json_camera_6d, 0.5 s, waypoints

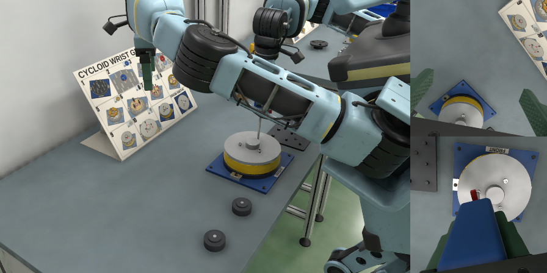R 161 -113 1043, -2 84 55, -24 53 -81, 42. L -144 -158 957, 1 84 55, -7 -55 84, 110. Base. Camera 688, 0 -84 -54
{"right": {"position": [0.161, -0.113, 1.043], "rotation": [0.970, 0.146, -0.194, -0.242, 0.528, -0.814], "gripper": 0.042}, "left": {"position": [-0.144, -0.158, 0.957], "rotation": [-0.998, 0.041, -0.052, -0.066, -0.545, 0.836], "gripper": 0.110}, "base": [0.000, 0.000, 0.000]}

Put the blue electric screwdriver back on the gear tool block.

{"right": {"position": [0.160, -0.112, 1.046], "rotation": [0.991, 0.078, -0.105, -0.130, 0.538, -0.833], "gripper": 0.032}, "left": {"position": [-0.144, -0.158, 0.957], "rotation": [-0.998, 0.041, -0.052, -0.066, -0.545, 0.836], "gripper": 0.110}, "base": [0.000, 0.000, 0.000]}
